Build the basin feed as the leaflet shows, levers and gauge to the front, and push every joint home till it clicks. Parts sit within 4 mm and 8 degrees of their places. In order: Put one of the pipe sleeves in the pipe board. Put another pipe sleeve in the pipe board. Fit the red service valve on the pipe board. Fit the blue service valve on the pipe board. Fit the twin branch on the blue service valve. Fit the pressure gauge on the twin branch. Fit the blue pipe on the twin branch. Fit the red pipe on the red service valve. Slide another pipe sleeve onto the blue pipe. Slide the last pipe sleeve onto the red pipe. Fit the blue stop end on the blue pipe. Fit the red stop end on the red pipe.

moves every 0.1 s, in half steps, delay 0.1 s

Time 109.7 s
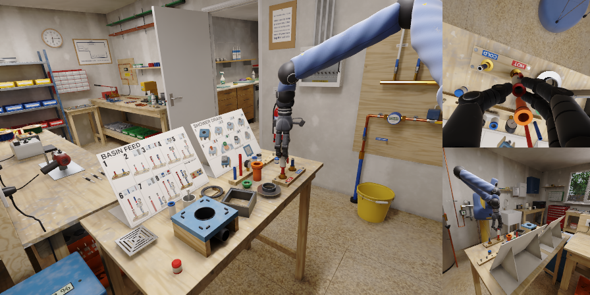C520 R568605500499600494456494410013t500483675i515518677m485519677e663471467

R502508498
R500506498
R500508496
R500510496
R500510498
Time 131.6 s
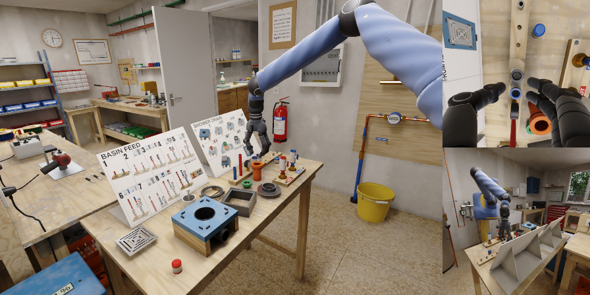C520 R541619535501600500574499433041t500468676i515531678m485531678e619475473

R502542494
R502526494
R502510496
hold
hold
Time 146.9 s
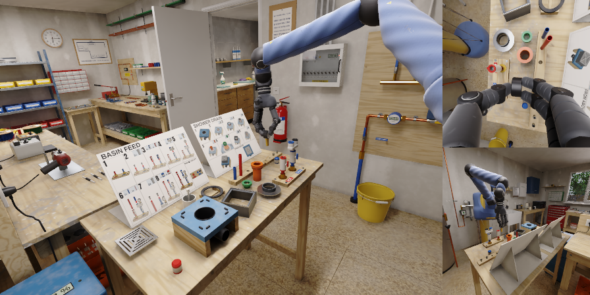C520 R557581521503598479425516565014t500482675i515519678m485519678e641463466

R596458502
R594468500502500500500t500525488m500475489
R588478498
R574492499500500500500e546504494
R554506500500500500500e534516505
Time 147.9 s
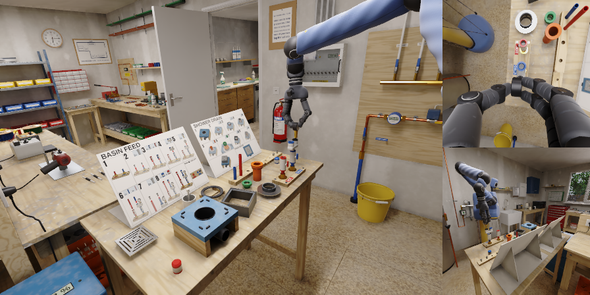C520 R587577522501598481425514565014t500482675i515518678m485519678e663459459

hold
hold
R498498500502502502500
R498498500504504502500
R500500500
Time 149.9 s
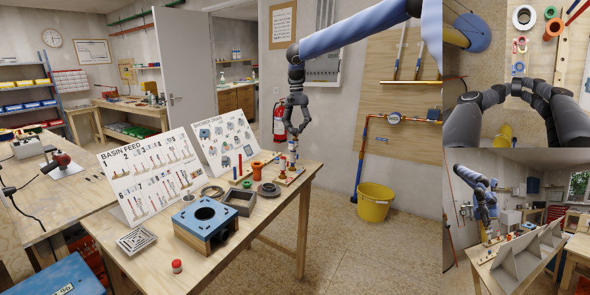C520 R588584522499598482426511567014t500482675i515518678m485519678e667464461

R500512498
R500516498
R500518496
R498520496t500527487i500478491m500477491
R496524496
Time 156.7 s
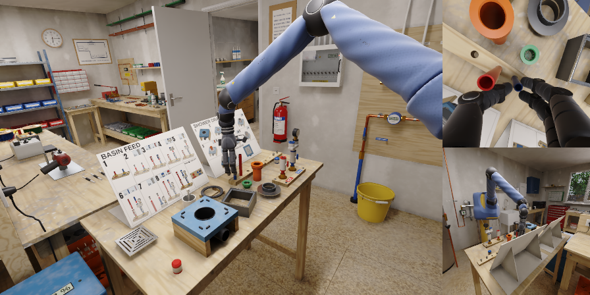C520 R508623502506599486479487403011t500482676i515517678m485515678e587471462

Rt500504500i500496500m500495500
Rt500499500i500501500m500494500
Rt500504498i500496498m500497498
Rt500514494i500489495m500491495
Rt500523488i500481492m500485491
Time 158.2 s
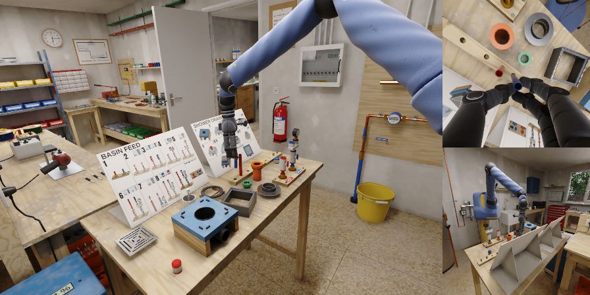C520 R512600502506599487487487402000t500489675i515514678m485501674e593455452

R576438511498472498500t500511496i500485494
R587442514500468498500t500511495
R595448516500466498500t500514493i500482492m500494497
R599452518500466498500t500517491i500480491m500492496e543470484
R601458516500466500500t500520490i500478490m500490495e564486505
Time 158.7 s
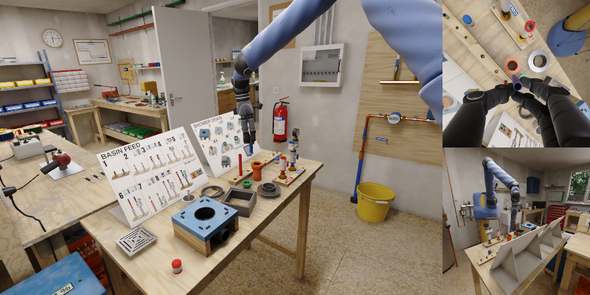C520 R534585506510599489515487402000t500489675i515514678m485501674e605441443

R603466514500466500500t500522488i500475488m500488494e575496515
R603470514500466498500t500523487i500474487m500488493e575504519
R601472516500468496500t500523487i500473487m500487493e575510523
R599480516500474496500e579520527
R597488514500478498500e583528532
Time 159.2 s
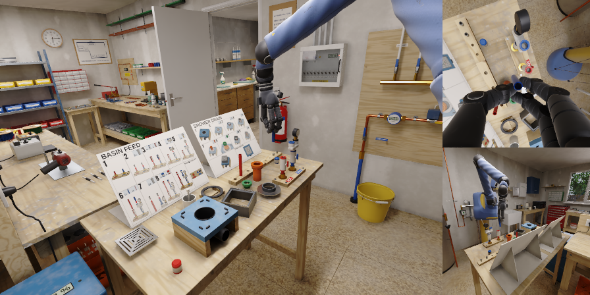C520 R561577511512599492544488411000t500490675i515514678m485499674e631441446

R582494511500484498500e569530529
R562498509500490496500e545528526
R534508503500494496500e515522523
R512514499
R502510496
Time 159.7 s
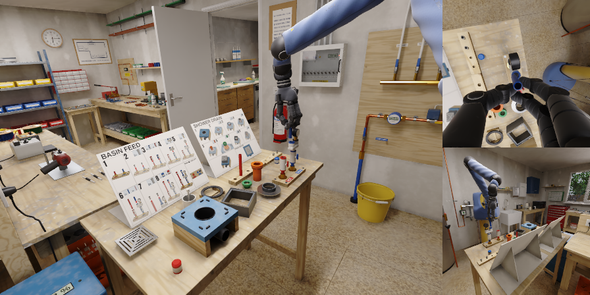C520 R577578514513599494554487417000t500490675i515513678m485499674e644445451

hold
hold
hold
R503496488504500498500e504510508
R503498480508500498500e514512509
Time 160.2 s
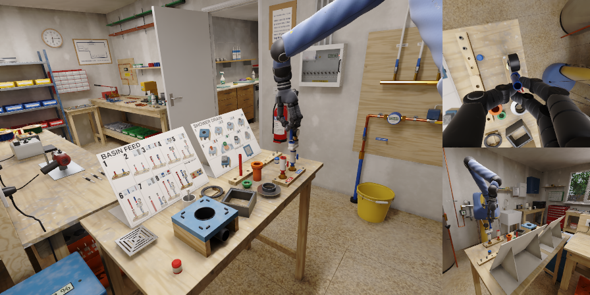C520 R577579514514599494553487416000t500490675i515513678m485499674e645446451

Re510512508
R502496494
hold
hold
hold
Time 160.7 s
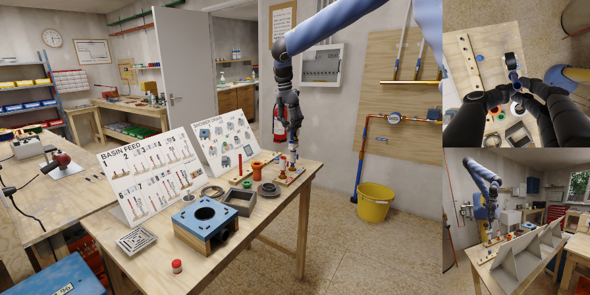C520 R577579512515599497553489416000t500491674i515513678m485499674e647446451

hold
R502500496
R502504496
R502506496
R502504496
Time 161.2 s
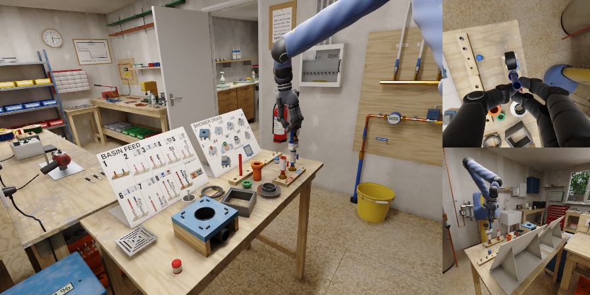C520 R577580512515599497553489416000t500491674i515512678m485499674e647447451

R502504496
R502506496t500522488i500474486
R502508496
R502510496
R502510496
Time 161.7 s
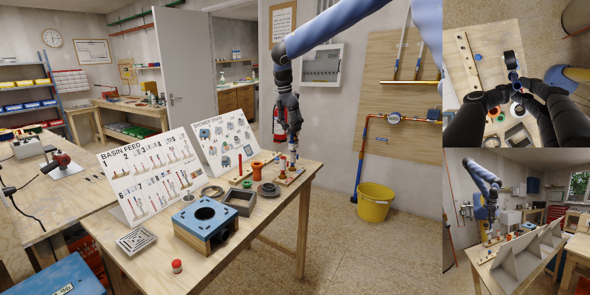C520 R577583511515599497553489416000t500490674i515512677m485499674e647448453

R502510496
R502510496
R502510496t500517492i500477489m500491496
R502508496t500512495i500482491m500495498
R502506498t500507498i500486494m500499500
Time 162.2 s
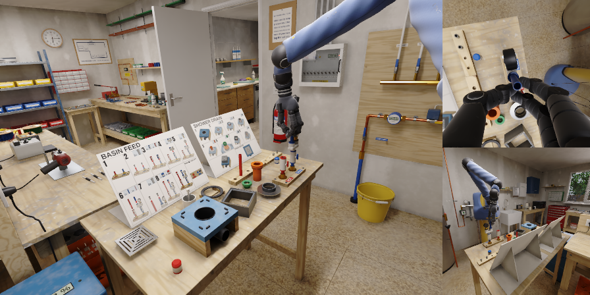C520 R577586511515599497553489416000t500490675i515512677m485499674e647449454

R502504500
R502506500t500509496i500485493
R502508498t500512494i500483492m500495497
R502510498t500515493i500480491m500493496
R502512498t500517492i500478490m500490495
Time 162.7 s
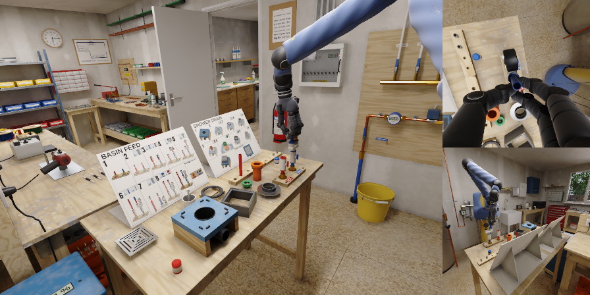C520 R577587511515599497553489416000t500490675i515512677m485500674e647450455

R502514498t500520490i500476488m500489494
R502496500t500525486i500478490m500487493
Ri500487494m500485492
hold
Rt500523487i500486494
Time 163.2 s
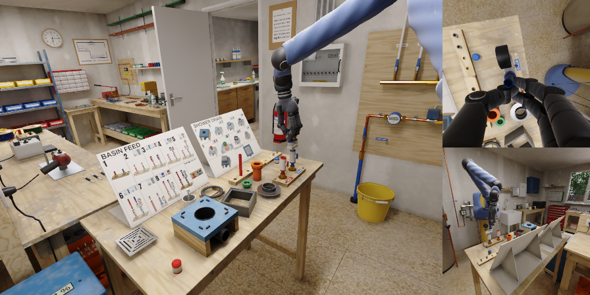C520 R577587511515599497553489416000t500494674i515503674m485501674e647450455

Rm500484492
Ri500486493
Rt500521488i500488494m500486493
R500496496t500508494i500499498m500498498
R500496494t500490500i500514502m500515502
Rt500481502i500520503m500523503
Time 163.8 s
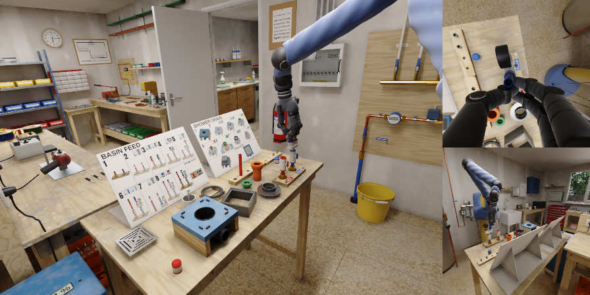C520 R577587511515599497553489416000t500493674i515504674m485502675e647450455

Rt500481503i500520504m500521504
R500498498
Rm500505501
Rm500502500
hold
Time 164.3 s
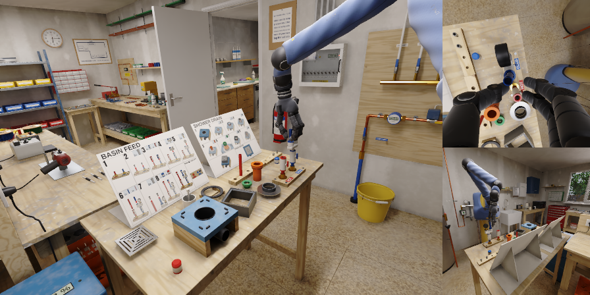C520 R577587511515599497553489416028t500474676i515524678m485524678e647450455

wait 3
R502496500
R502496504
R502494508
R500494510
R501492512
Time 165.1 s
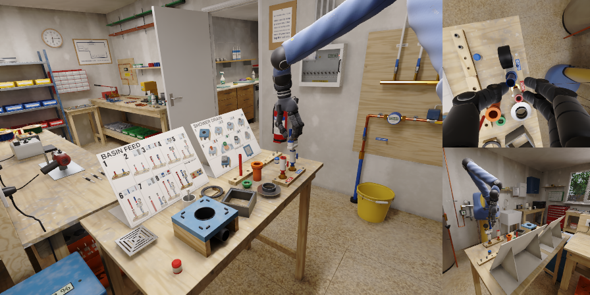C520 R577587513515599497553489416028t500474676i515524678m485524678e646450455

R505490514
R509490514
R508492508
hold
hold
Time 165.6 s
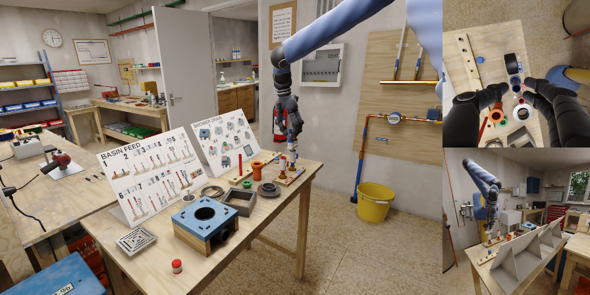C520 R578586516515599497553489416028t500474676i515524678m485524678e646450455

R500500498t500502500i500497500m500497500
Rt500505500i500495500m500495500
Ri500495500
R500498498t500505500i500495500m500495500
Rt500505500i500495500m500495500
Rt500505500i500495500m500495500
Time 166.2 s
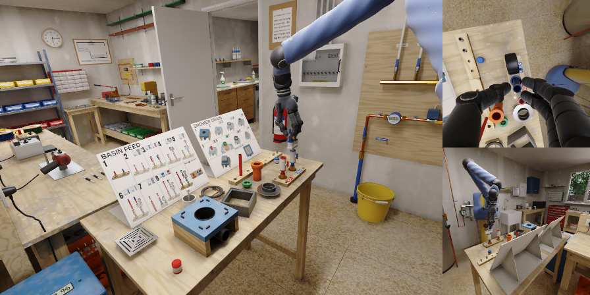C520 R577586516515599497553489416017t500479676i515519678m485519678e645450455

R502496498t500505500i500495500m500495500
Rt500505500i500495500m500495500
Rt500505500i500499500m500495500
Rt500499500m500495500
Ri500500499m500495500
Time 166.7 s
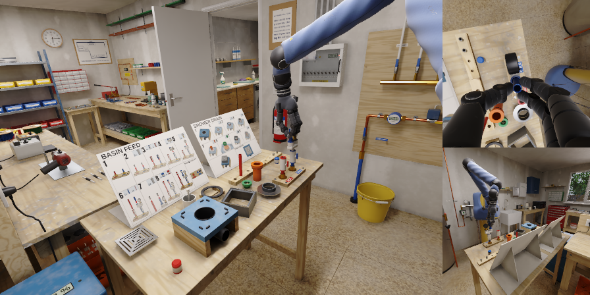C520 R577586516515599497553489416006t500485677i515516679m485512678e645450455

Rt500504498i500495498m500498499
Rt500510497i500491497m500496498
Rt500512496i500490497m500495497
Rt500508497i500491497m500497498
hold
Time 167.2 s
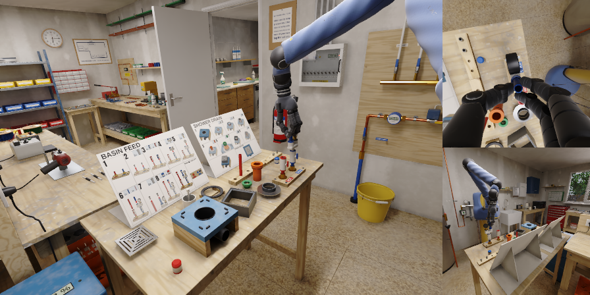C520 R577586516515599497553489416001t500488676i515516679m485506676e645450455

Ri500489496
R502498496502500500500
R500498494504500500500
R502498490504500500500t500507497
R505498488506500502500i500489496m500499500
R505498488506500502500
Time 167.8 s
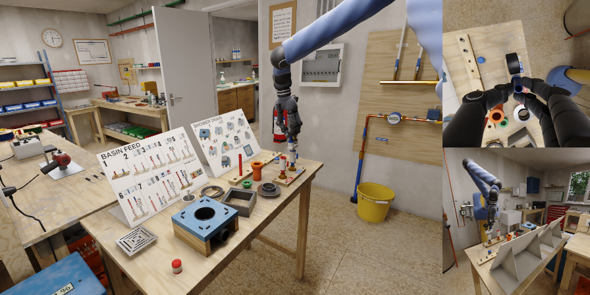C520 R577586515515599499553491416001t500487676i515516679m485505675e647450454

R505498488506500502500t500508497i500488496
R502498490506500500500
R502498492504500500500
Rt500509496i500488495m500499499
Ri500487495
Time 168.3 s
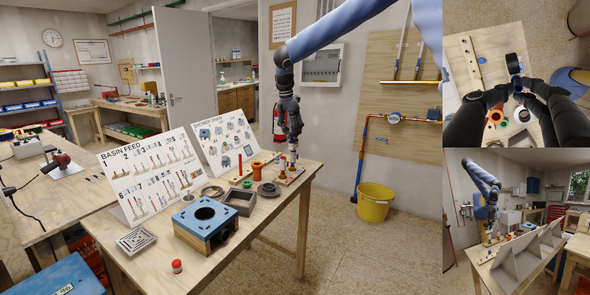C520 R578586513514599504553496415000t500487676i515516679m485504675e649449453

hold
Rt500510496m500499500
Rt500507497i500490496
R502496498t500502499i500497499
R502494498t500499500i500501500m500501500
Rt500498500i500502500m500503500
Rt500497500i500503500m500504500
Rt500496500i500504500m500505500
R500494498t500490500i500508499m500515502
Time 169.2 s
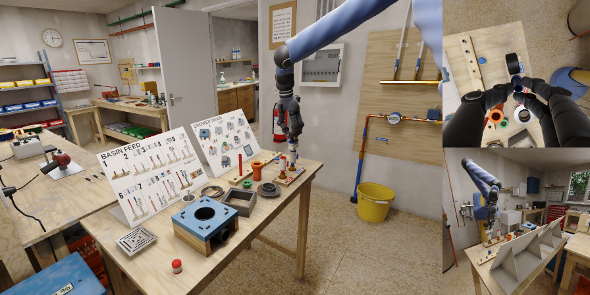C520 R578586513514599504553496415005t500485676i515519679m485506675e649449453

R500480496i500505499m500515502
R500462496m500513502e508504504
R498448498m500507502e516512509
R490448498500498500500m500504501e502508506
R466464497500496500500i500499500
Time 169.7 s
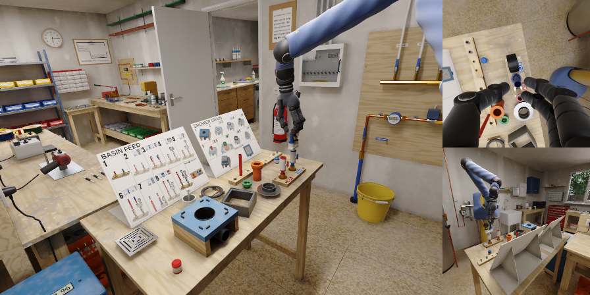C520 R577578513514599504554496416025t500475676i515524678m485522678e653448452

R440484495498494498500
R416508492496492498500
R402522490494488498500
R398530488494486500500
R398534488496486500500
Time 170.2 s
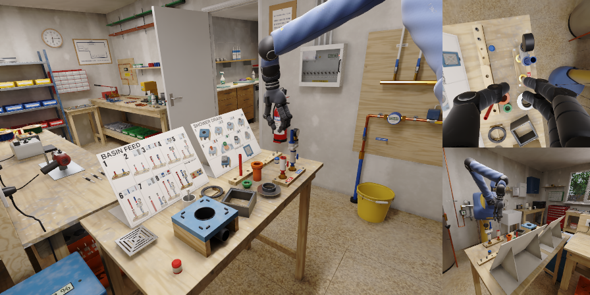C520 R557578511515599502560492421025t500475676i515523678m485523678e633452457

R400538488496484502500
R400538488494484502500
R402538488494486502500
R402540490496488502500
R414538490498490502500
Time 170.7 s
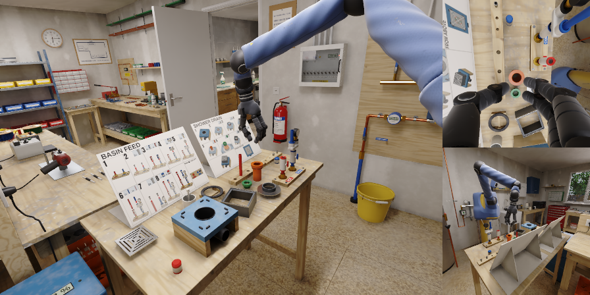C520 R529589509516599499570488430025t500475676i515523678m485523678e607462462

R434532493498492502500
R460526494
R480520495
R494510496
hold
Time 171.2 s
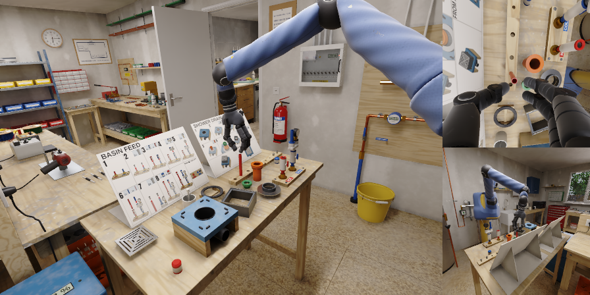C520 R516598508516599498573487433025t500475676i515523678m485523678e597467463

hold
hold
R502512498
R504530498
R504542498
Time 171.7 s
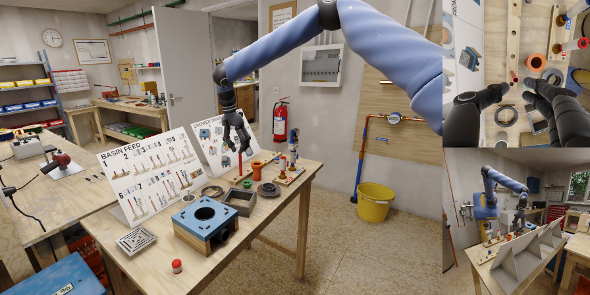C520 R516600507515599498573487433025t500475676i515523678m485523678e597469465

R504542500
R504534498
R504522496500500502500
R504508496
hold
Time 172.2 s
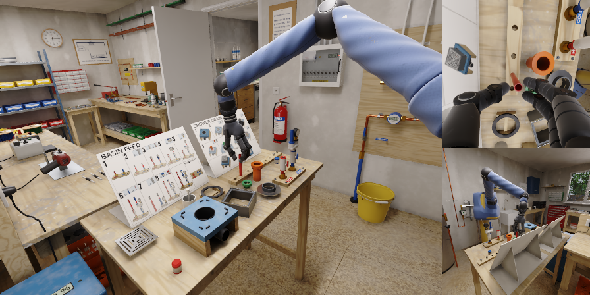C520 R516610507515599498573487433025t500475676i515523678m485523678e597474468

hold
hold
R502498498t500504500i500496500m500496500
hold
Rt500504500i500495500m500496500
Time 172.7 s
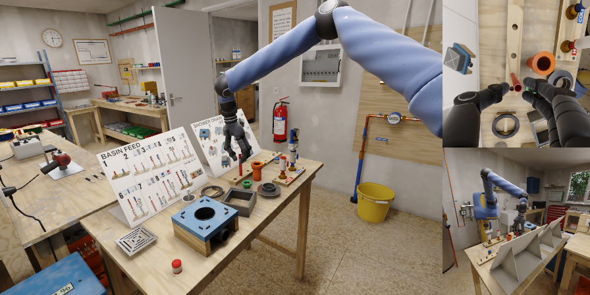C520 R516610507515599498573488433021t500478676i515521678m485521678e597474468

Rt500504500i500495500m500496500
Rt500504500i500495500m500496500
Rt500504500i500495500m500496500
Rt500504500i500495500m500496500
Rt500504500i500495500m500496500
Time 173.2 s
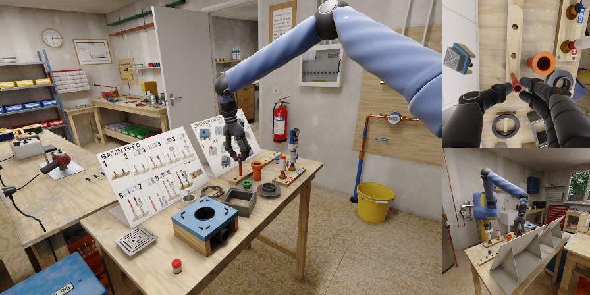C520 R516610507515599498573488433009t500483676i515515678m485516678e597474468

Rt500499500i500499500m500496500
Rt500499500m500496500
Ri500500499m500496500
Rm500495500
Rm500495500
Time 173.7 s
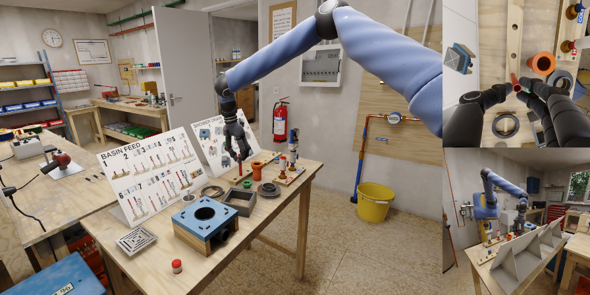C520 R516610507515599498573488433007t500482677i515514678m485510678e597474468

Rt500505498i500495499m500498499
Rt500511496i500491497m500495497
Rt500515493i500487495m500492495
Rt500513494
Rt500512495i500486495
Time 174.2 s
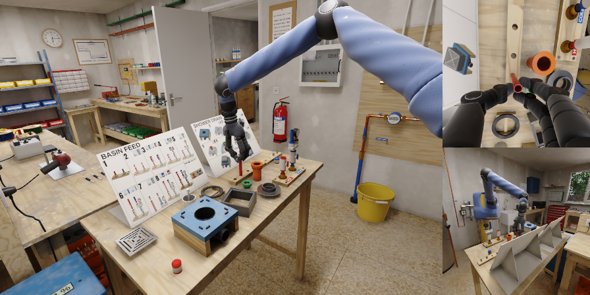C520 R516610507515599498573488433000t500487675i515514678m485502674e597474468

hold
hold
R502478500i500485494
R502456500
R510430496
R522416495
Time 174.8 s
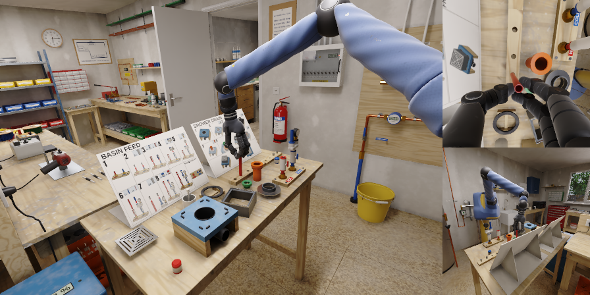C520 R517602508515599498573488433000t500487675i515514678m485501674e599470466

R540412494
R556418490
R577424487500500498500
R589432482
R599444476
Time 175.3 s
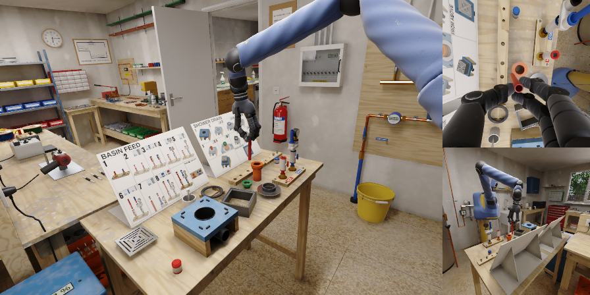C520 R533582505514599499574488433000t500487675i515514678m485501674e617456459

R605458474
R611472475t500510496i500484493
R609484477498500496500
R591496480
R567504485
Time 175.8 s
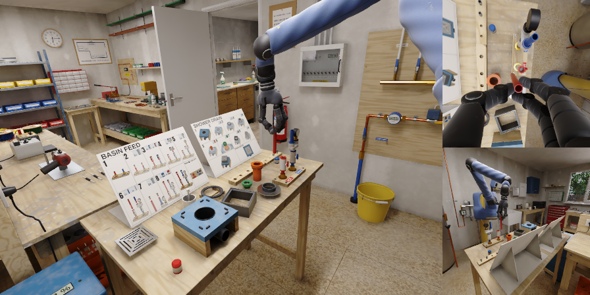C520 R560576499515599498574488433000t500487675i515514678m485501674e641448454

R538512490
R518514493
hold
R502502496
hold
